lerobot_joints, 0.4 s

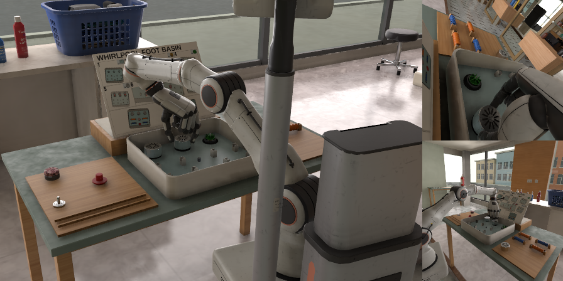R joints -20 48 51 -82 142 81, 671 107 53, -1 -3 -100, -49 -87 3, 31, tips 21 31 177, 22 103 178, 9 64 89, -14 61 79, -31 59 72. Torso joints 347. Base. Camera -795 582 754, 84 -34 -42, -36 -93 2
{"j1.pos": -20.1, "j2.pos": 48.2, "j3.pos": 50.8, "j4.pos": -81.9, "j5.pos": 142.4, "j6.pos": 81.2, "grip.pos": 23, "thumb_x.pos": 21.3, "thumb_y.pos": 30.7, "thumb_z.pos": 176.5, "index_x.pos": 21.7, "index_y.pos": 102.7, "index_z.pos": 177.9, "middle_x.pos": 9.1, "middle_y.pos": 63.5, "middle_z.pos": 89.0, "ring_x.pos": -14.2, "ring_y.pos": 61.3, "ring_z.pos": 79.4, "little_x.pos": -31.1, "little_y.pos": 59.1, "little_z.pos": 72.0, "t1.pos": 347.0, "forward.pos": 0.0, "left.pos": 0.0, "turn_left.pos": 0.0}

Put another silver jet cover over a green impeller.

{"j1.pos": -20.4, "j2.pos": 46.5, "j3.pos": 53.1, "j4.pos": -80.6, "j5.pos": 138.9, "j6.pos": 80.4, "grip.pos": 13, "thumb_x.pos": 21.3, "thumb_y.pos": 31.0, "thumb_z.pos": 176.5, "index_x.pos": 21.7, "index_y.pos": 102.2, "index_z.pos": 177.9, "middle_x.pos": 9.1, "middle_y.pos": 63.6, "middle_z.pos": 88.9, "ring_x.pos": -14.6, "ring_y.pos": 60.9, "ring_z.pos": 79.4, "little_x.pos": -30.3, "little_y.pos": 58.8, "little_z.pos": 72.5, "t1.pos": 347.1, "forward.pos": 0.0, "left.pos": 0.0, "turn_left.pos": 0.0}
